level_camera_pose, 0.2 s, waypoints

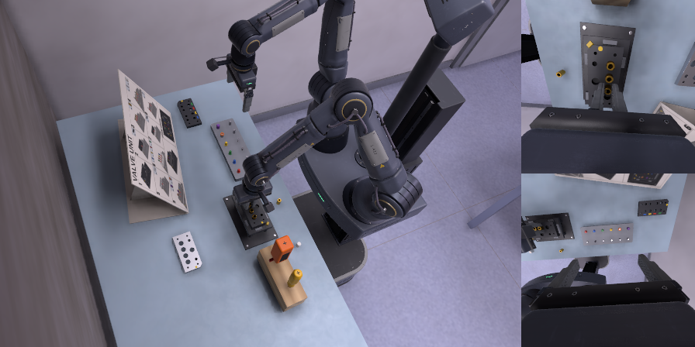R 59 1028 861, 0 100 0, -42 0 91, 110. L 119 1250 596, 0 100 0, -91 0 -41, 13. Base. Camera 1349, 11 86 49, 99 -12 0
R515757465500600500458500591110 L530812399500600500409500459013 B500500500

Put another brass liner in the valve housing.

L530813399500600500409500459007
